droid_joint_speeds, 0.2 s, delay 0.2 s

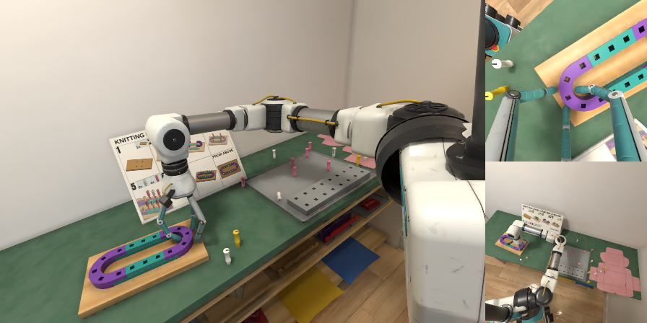R joints 98 30 -82 95 -93 94 -110, 562 -22 833, 4 4 -100, 99 -10 4, 43, tips 0 -28 199, 24 14 199, -24 14 199. Torso joints 208. Base. Camera 159 288 1271, 48 -76 -44, -87 -49 -11

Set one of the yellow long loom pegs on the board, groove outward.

[0.19, 0.07, 0.07, 0.19, 0.23, 0.18, 0.55, 0.78, 0.000, 0.025, 0.002, -0.016, -0.007, 0.000, 0.020, -0.009, -0.001, 0.000, 0.000, 0.000, 0.00]
